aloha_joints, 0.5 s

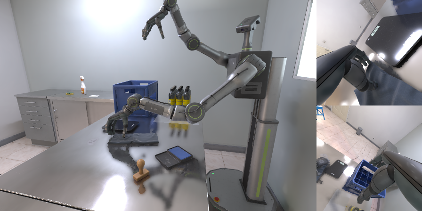R joints 117 -3 40 10 -114 35, 695 139 613, 0 0 -100, 100 0 0, 114, tips 18 -13 147, 25 124 148, 5 125 149, -15 125 145, -33 123 122. L joints 43 31 61 29 -65 -21, 840 476 19, 9 20 -98, -97 25 -3, 66, tips 17 -11 148, 25 -95 149, 5 -96 149, -15 -96 144, -32 -98 130. Torso joints 786. Camera 386 1270 426, 23 -94 -25, -97 -24 -1
[0.747, 0.548, 1.069, 0.515, -1.138, -0.360, 0.58, 0.017, -0.011, 0.148, 0.025, -0.095, 0.149, 0.005, -0.096, 0.149, -0.015, -0.096, 0.144, -0.032, -0.098, 0.130, 2.044, -0.054, 0.694, 0.171, -1.992, 0.606, 1.00, 0.018, -0.013, 0.147, 0.025, 0.124, 0.148, 0.005, 0.125, 0.149, -0.015, 0.125, 0.145, -0.033, 0.123, 0.122, 0.786]

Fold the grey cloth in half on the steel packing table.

[0.744, 0.546, 1.059, 0.520, -1.123, -0.364, 0.36, 0.019, -0.030, 0.147, 0.025, -0.087, 0.149, 0.005, -0.092, 0.149, -0.015, -0.089, 0.144, -0.032, -0.092, 0.130, 2.047, -0.053, 0.682, 0.172, -1.985, 0.605, 1.00, 0.018, -0.013, 0.147, 0.025, 0.124, 0.148, 0.005, 0.125, 0.149, -0.015, 0.125, 0.145, -0.033, 0.123, 0.122, 0.786]
